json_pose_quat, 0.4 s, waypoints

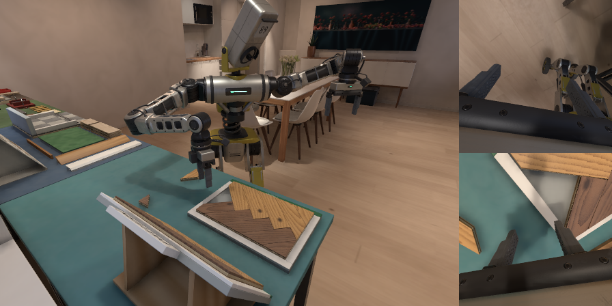R 452 -180 76, 9 3 -100, 94 32 10, 62. L 297 396 250, 0 0 -100, 0 -100 0, 110. Base. Camera 1177 -189 531, -89 12 -44, 14 99 -1
{"right": {"position": [0.452, -0.180, 0.076], "rotation": [0.030, 0.580, 0.813, 0.039], "gripper": 0.062}, "left": {"position": [0.297, 0.396, 0.250], "rotation": [0.000, 1.000, 0.000, 0.000], "gripper": 0.110}, "base": [0.000, 0.000, 0.000]}

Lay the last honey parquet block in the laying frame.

{"right": {"position": [0.297, -0.214, 0.067], "rotation": [0.000, 0.357, 0.934, 0.002]}}
